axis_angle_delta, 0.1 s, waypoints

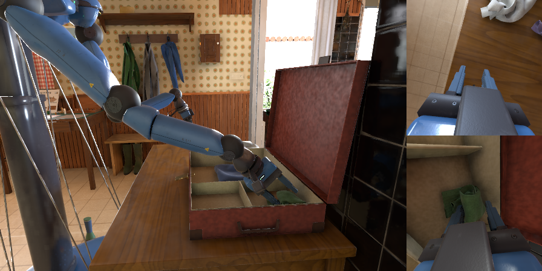R 786 -303 52, 73 0 -68, 68 0 73, 52. L 527 392 103, 42 5 -91, 12 -99 0, 41. Base. Camera 518 -887 388, 5 97 -24, 100 -6 -2

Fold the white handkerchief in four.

right position: -0.7 0.0 0.6; rotation: -0.10 0.99 0.06 0.7
left position: 0.0 0.0 0.1; rotation: -0.32 0.68 -0.66 0.6
base: 0.0 -0.1 0.0
